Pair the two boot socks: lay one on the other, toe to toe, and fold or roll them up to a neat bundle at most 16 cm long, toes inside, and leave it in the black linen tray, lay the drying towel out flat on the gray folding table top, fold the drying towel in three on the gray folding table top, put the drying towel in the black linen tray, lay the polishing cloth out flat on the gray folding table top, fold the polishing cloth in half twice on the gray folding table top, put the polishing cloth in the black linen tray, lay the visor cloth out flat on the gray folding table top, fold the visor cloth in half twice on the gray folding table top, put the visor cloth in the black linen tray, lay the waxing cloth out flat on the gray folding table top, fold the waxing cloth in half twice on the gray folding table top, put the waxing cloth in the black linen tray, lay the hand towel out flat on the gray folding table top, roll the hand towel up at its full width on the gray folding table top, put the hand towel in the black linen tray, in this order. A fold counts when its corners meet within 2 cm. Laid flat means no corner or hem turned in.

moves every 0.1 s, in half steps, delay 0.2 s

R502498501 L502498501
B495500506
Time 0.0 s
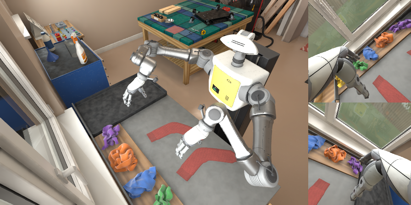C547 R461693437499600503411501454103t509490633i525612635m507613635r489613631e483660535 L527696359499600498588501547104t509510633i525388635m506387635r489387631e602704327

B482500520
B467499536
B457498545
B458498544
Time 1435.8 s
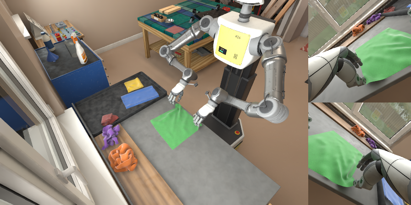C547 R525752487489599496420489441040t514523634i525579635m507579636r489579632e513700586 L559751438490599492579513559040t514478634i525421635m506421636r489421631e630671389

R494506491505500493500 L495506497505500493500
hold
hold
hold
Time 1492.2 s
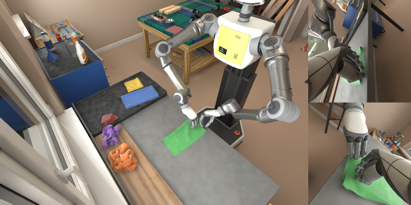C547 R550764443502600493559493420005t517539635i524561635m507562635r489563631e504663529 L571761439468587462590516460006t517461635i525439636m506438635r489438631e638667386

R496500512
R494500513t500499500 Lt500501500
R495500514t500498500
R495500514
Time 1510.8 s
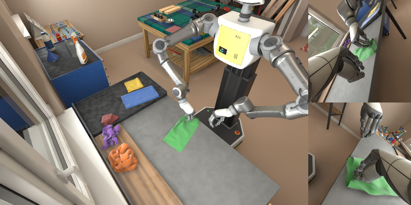C547 R545763457497600499556501417000t517540635i526553635m507553636r489551632e499662541 L584748431476594477596519477006t517461634i525439636m506438635r489438631e663653381

R501484506t502519493i496491496
R499486509498504499500t502519493
R499488512498506499500t502519494
R500490517500506500500t502518494
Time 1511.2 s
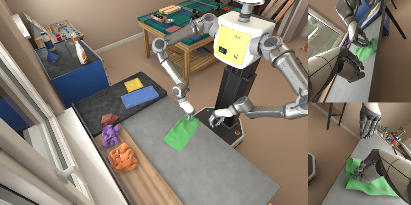C547 R545761457497600499556501417000t517541635i526553635m507553636r489551632e498661541 L584748430476594477596519477006t517461634i525439636m506438635r489438631e663653381

R499494522500506500500t502518494i498489496
R501496520500506500500t502518494
R501496516500504500500t502518494
R502498511t502518494
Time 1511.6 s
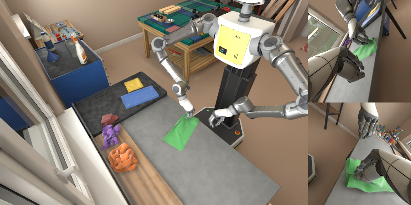C547 R545759460498600499552500415000t517541635i525554636m507553636r489551632e497663547 L584748431476594477596519477006t517461634i525439636m506438635r489438631e663653381

Rt502518494
Rt502518494
Rt502518494
Rt502518494
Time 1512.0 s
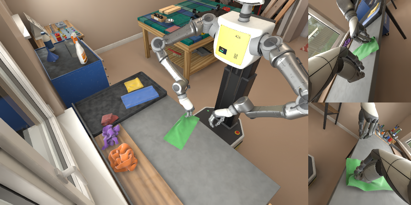C547 R545759462498600499551500414000t517541635i526553635m507553636r489551632e497664550 L584748430476594477596519477006t517461634i525439636m506438635r489438631e663653381

Rt502518494
R500498503500496500500t502518494
R502498504500490500500t502518494
R504498505500484500500t502518494
R503500507500484500500t502518494
R500502507500486500500t502518494
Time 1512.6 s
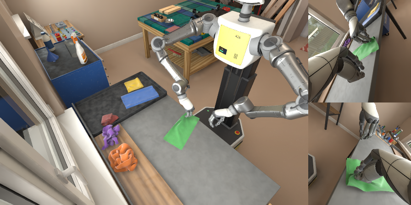C547 R545759462498600499554500416000t517541635i526553635m507553636r489551632e497662548 L584748431476594477596519477006t517461634i525439636m506438635r489438631e663653381

R499506509500488500500t502518494
R497510508500488500500t502518494
R498514506500490500500t502518494
R498512503500492500500t502518494
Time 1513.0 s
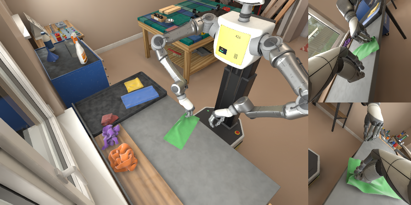C547 R545760463498600499562500422000t517541635i526553635m507553636r489551632e497656543 L584748430476594477596519477006t517461634i525439636m506438635r489438631e663653381

R498508503500494500500t502518494
R499502504t502518494
Rt502518494
Rt502518494
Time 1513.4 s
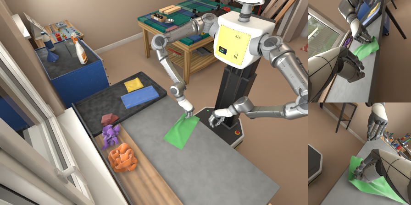C547 R544763463498600498567500426000t517541635i526553635m507553636r489551632e498653538 L584748430476594477596519477006t517461634i525439636m506438635r489438631e663653381

Rt502518494
R502502504t502518494
R502508501t502518494
R502510501t502518494
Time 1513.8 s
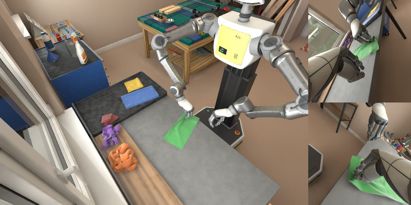C547 R544763463498600499567500426000t517541635i526553635m507553636r489551632e498652538 L584748431476594477596519477006t517461634i525439636m506438635r489438631e663653381

R500508503t502518494
R501506506t502518494
R499504504t502518494
R500502503t502518494
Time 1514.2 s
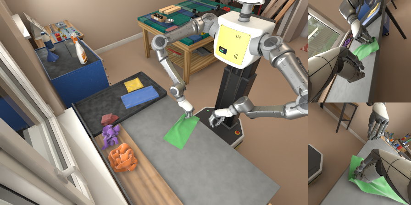C547 R544764463498600498568500426000t517541635i526553635m507553636r489551632e498653537 L584748431476594477596519477006t517461634i525439636m506438635r489438631e663653381

Rt502518494
Rt502518494
Rt502518494
Rt502518494
Rt502518494
Rt502518494
R498502506t502516494i497492497m499496497r500502500
R496502509t500506497i499503500m500504498r500508500
R494504513t499495499i500511501m500513500r500513500
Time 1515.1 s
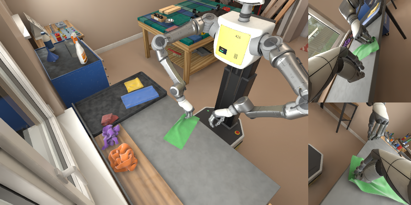C547 R544764463498600499568500426000t517541635i526553635m507553636r489551632e498653537 L584748431476594477596519477006t517461634i525439636m506438635r489438631e663653381

R492502514t499491499i500514500m500513500r500515500
R491500513t498489500i499510498m500512500r500511500
R492498511t499494500i499512498
R495498511i499505500m500502500
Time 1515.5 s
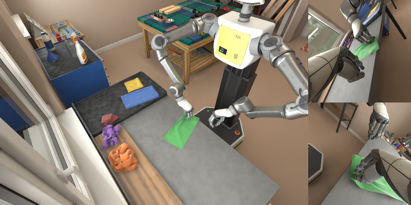C547 R543764465498600499567500426008t517538634i525561636m507564636r489563632e498653539 L584748430476594477596519477006t517461634i525439636m506438635r489438631e663653381

Ri500502501
R500500503t500502500i500502501r500499500
Rt501507499i500499500m500499500r500497500
Rt501511498i500497499m500497499
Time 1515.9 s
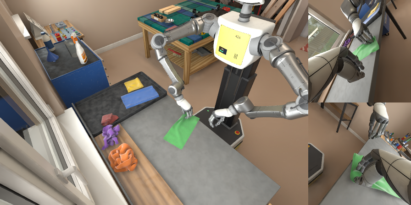C547 R542764466498600499568500426021t516532634i524570635m507569635r489569632e497652540 L584748430476594477596519477006t517461634i525439636m506438635r489438631e663653381

R500498503t501509498r500497500
Rt500504499i500498499
Rt498491502i500501501m500502501r500503500
Rm500503501
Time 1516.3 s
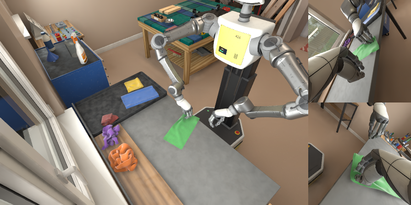C547 R542764466498600499567500426009t517541633i525568635m507566635r489566632e497652540 L584748430476594477596519477006t517461634i525439636m506438635r489438631e663653381

hold
R500500503
R500502503
hold
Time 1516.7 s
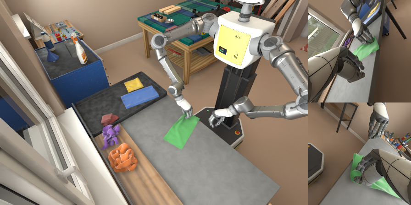C547 R542764466498600499567500426019t516533634i525569636m507569636r489569632e497652540 L584748430476594477596519477006t517461634i525439636m506438635r489438631e663653381

R502504504
hold
R500502503
hold
hold
Ri501501500
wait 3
R499502504t500497499i500504500m499503500r500503500
R496502509t499493499i500508500m499507500r500507500
R494502513t498488499i500513500m499512499r500509500
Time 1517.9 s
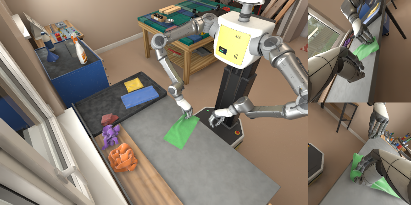C547 R542764466498600499567500426020t516532634i525568635m507569635r489569632e497652540 L584748431476594477596519477006t517461634i525439636m506438635r489438631e663653381

R494502513i500512500m500512499r500507500
R495502511t499496501i500510500m500509500
Rt500500501i500507500m501501501
Rm501497501
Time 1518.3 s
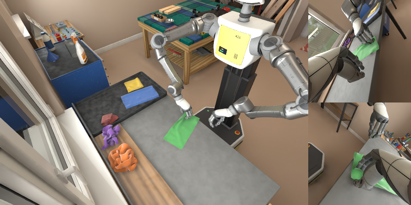C547 R540765468498600498567500426040t514522633i525578635m506579635r489578632e497652541 L584748431476594477596519477006t517461634i525439636m506438635r489438631e663653381

Ri500502501m501496501
Rt500501500i500499501m500496500
Ri500496501
Ri500495500
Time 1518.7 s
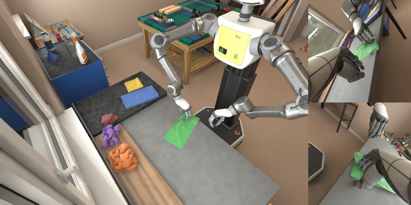C547 R540764468498600498567500426044t514522634i525585635m507581635r489579632e497652541 L584748430476594477596519477006t517461634i525439636m506438635r489438631e663653381

Ri500495500m500498500
Ri500495500m499500500
Ri500496500m500501500
hold
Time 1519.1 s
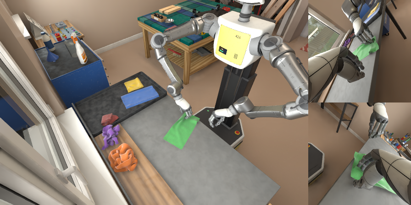C547 R540764468498600498567500426040t514523634i525581636m507578635r489579632e497652541 L584748430476594477596519477006t517461634i525439636m506438635r489438631e663653381

Ri500497499
Rt500501500i500496499r500499500
Rt501504500i500495500m500496500r500496500
R502498504t501506500m500495500r500495500
R503494502i500496500
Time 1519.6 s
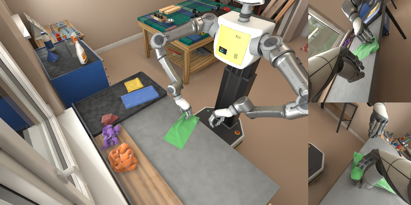C547 R540764468498600498567500426039t514523634i525577635m506579635r489579632e497652541 L584748430476594477596519477006t517461634i525439636m506438635r489438631e663653381

R506492499t500505499m500499500r500495500
R507490497t501513497i499492498m500496499r500494500
R507490497500498500500t500503499i500498500m500499500r500498500
R505492496500496500500t500507498i499496499m500497499r500497500
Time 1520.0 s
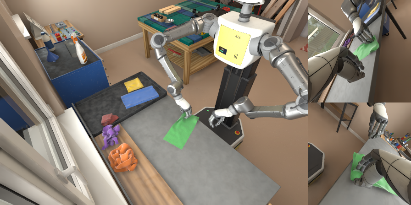C547 R540764468498600499567500426028t515529634i525573635m506574635r489573632e496651541 L584748430476594477596519477006t517461634i525439636m506438635r489438631e663653381

R507494493502496501500t499493502i500504501m500501501r500504500
R507496493
R507496493499498502500
hold
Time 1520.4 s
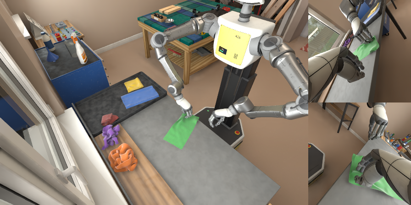C547 R541762466498600499569501428019t516535633i524569634m506572635r489570632e497648538 L584748431476594477596519477006t517461634i525439636m506438635r489438631e663653381

R502498501500498500500t500499500
hold
hold
R500500503
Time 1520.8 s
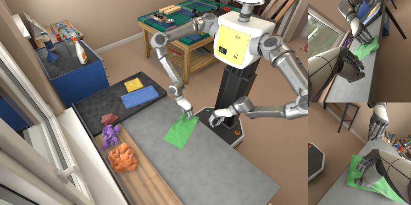C547 R542762465497600499570501428027t515529634i525572635m506573636r489574632e498648536 L584748431476594477596519477006t517461634i525439636m506438635r489438631e663653381

R500508503
R500516503
hold
hold
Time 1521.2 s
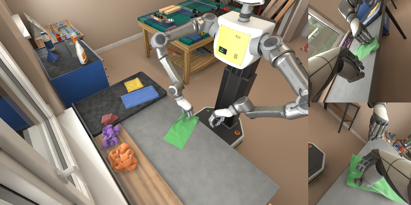C547 R542763465497600499570501429027t515529634i525572635m506573636r489574632e498648535 L584748430476594477596519477006t517461634i525439636m506438635r489438631e663653381

hold
Rt500502500i500499500m500498500r500497500
Rt501506500i500496500m500494500r500494500
hold
Rt501505500i500496500m500494500r500494500
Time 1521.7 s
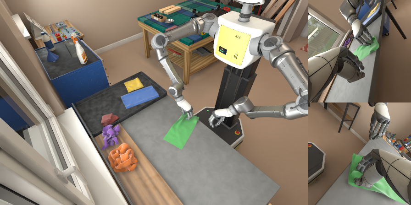C547 R542764465497600499570501429027t515529634i525572635m506572636r489573632e498649535 L584748430476594477596519477006t517461634i525439636m506438635r489438631e663653381

Rt501505500i500495500m500494500r500494500
Rm500494500r500494500
Rt501505500i500495500m500494500r500494500
Rt501505500i500495500m500494500r500494500
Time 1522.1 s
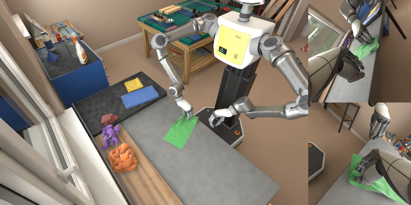C547 R542764465497600499570501429014t516535634i525567635m506565636r489565632e498649535 L584748430476594477596519477006t517461634i525439636m506438635r489438631e663653381

Rt501505500i500495500m500494500r500494500
Rt501505500i500494500m500494499r500494499
Rt501505500i500494500m500493499r500494499
Rt501507499i500493499
